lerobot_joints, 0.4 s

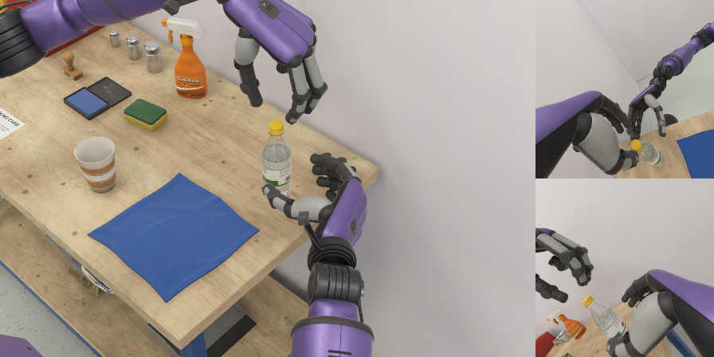R joints 38 48 -36 107 69 -25 70, 849 -199 1013, 17 95 -24, 98 -18 2, 104, tips 26 17 218, 37 147 219, 7 147 219, -22 148 213, -48 152 191. L joints 96 0 -57 55 85 -83 -22, 861 -129 1174, 0 0 -100, -26 97 0, 62, tips 26 -38 218, 41 -126 220, 11 -126 219, -17 -70 116, -37 -69 105. Torso joints 406. Camera -6 -927 2129, 51 49 -71, 68 -73 -1
{"right_j1.pos": 37.9, "right_j2.pos": 48.3, "right_j3.pos": -35.6, "right_j4.pos": 107.1, "right_j5.pos": 69.0, "right_j6.pos": -25.0, "right_j7.pos": 70.3, "right_grip.pos": 62, "right_thumb_x.pos": 26.4, "right_thumb_y.pos": 16.9, "right_thumb_z.pos": 217.6, "right_index_x.pos": 36.7, "right_index_y.pos": 146.8, "right_index_z.pos": 219.3, "right_middle_x.pos": 7.0, "right_middle_y.pos": 147.2, "right_middle_z.pos": 219.3, "right_ring_x.pos": -21.8, "right_ring_y.pos": 148.4, "right_ring_z.pos": 212.8, "right_little_x.pos": -47.9, "right_little_y.pos": 151.5, "right_little_z.pos": 191.1, "left_j1.pos": 96.1, "left_j2.pos": -0.2, "left_j3.pos": -57.0, "left_j4.pos": 54.6, "left_j5.pos": 84.9, "left_j6.pos": -82.7, "left_j7.pos": -21.9, "left_grip.pos": 37, "left_thumb_x.pos": 25.9, "left_thumb_y.pos": -38.1, "left_thumb_z.pos": 218.0, "left_index_x.pos": 41.0, "left_index_y.pos": -125.8, "left_index_z.pos": 219.8, "left_middle_x.pos": 10.7, "left_middle_y.pos": -126.3, "left_middle_z.pos": 219.3, "left_ring_x.pos": -17.3, "left_ring_y.pos": -70.5, "left_ring_z.pos": 115.9, "left_little_x.pos": -37.5, "left_little_y.pos": -68.7, "left_little_z.pos": 104.6, "t1.pos": 406.0}

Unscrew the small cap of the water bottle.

{"right_j1.pos": 37.9, "right_j2.pos": 46.4, "right_j3.pos": -35.7, "right_j4.pos": 106.7, "right_j5.pos": 66.6, "right_j6.pos": -25.5, "right_j7.pos": 71.3, "right_grip.pos": 54, "right_thumb_x.pos": 26.4, "right_thumb_y.pos": 22.0, "right_thumb_z.pos": 217.6, "right_index_x.pos": 36.7, "right_index_y.pos": 144.6, "right_index_z.pos": 219.3, "right_middle_x.pos": 7.0, "right_middle_y.pos": 146.0, "right_middle_z.pos": 219.3, "right_ring_x.pos": -21.8, "right_ring_y.pos": 142.1, "right_ring_z.pos": 212.8, "right_little_x.pos": -47.8, "right_little_y.pos": 145.2, "right_little_z.pos": 191.1, "left_j1.pos": 95.9, "left_j2.pos": -0.2, "left_j3.pos": -57.0, "left_j4.pos": 54.4, "left_j5.pos": 84.9, "left_j6.pos": -82.7, "left_j7.pos": -22.1, "left_grip.pos": 29, "left_thumb_x.pos": 25.9, "left_thumb_y.pos": -45.1, "left_thumb_z.pos": 218.0, "left_index_x.pos": 41.0, "left_index_y.pos": -119.8, "left_index_z.pos": 219.8, "left_middle_x.pos": 10.6, "left_middle_y.pos": -121.3, "left_middle_z.pos": 219.3, "left_ring_x.pos": -17.3, "left_ring_y.pos": -70.5, "left_ring_z.pos": 115.9, "left_little_x.pos": -37.1, "left_little_y.pos": -68.7, "left_little_z.pos": 104.7, "t1.pos": 406.0}
